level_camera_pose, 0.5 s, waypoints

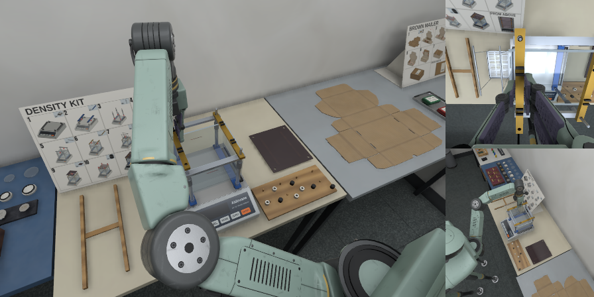R -124 448 433, 0 100 0, 92 0 40, 14. Base. Camera 1542, 1 76 65, 100 -1 0
R469612358500600500592500540014 B500500500

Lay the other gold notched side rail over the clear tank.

R469615358500600500592500540000
